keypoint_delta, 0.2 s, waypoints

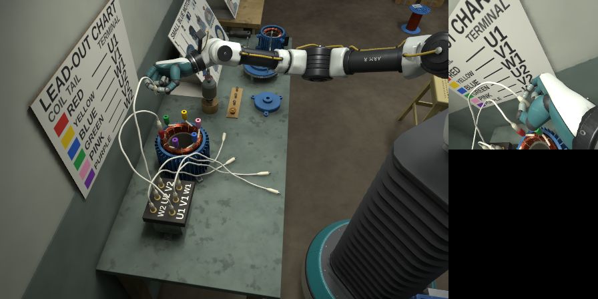R -200 640 746, -38 33 -87, -92 -6 38, 1, tips 17 35 106, 19 56 108, 7 45 63, -10 43 56, -22 42 51. Base. Camera 911, 0 77 64, 100 0 0

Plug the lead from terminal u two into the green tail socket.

R510533495493477496501479493t501507497i501494497m500500500r501500501l500500501 B500500500
